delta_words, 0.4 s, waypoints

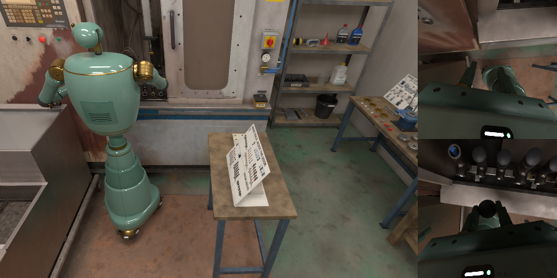R -589 892 1837, -13 94 32, 92 0 38, 37. L -807 956 1718, 9 94 33, 96 0 -26, 46. Base. Camera 1991, 2 61 80, 100 -3 0

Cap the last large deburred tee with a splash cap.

R left 107 down 7 away 99 tipaway 0 close 10 L right 0 B500500500
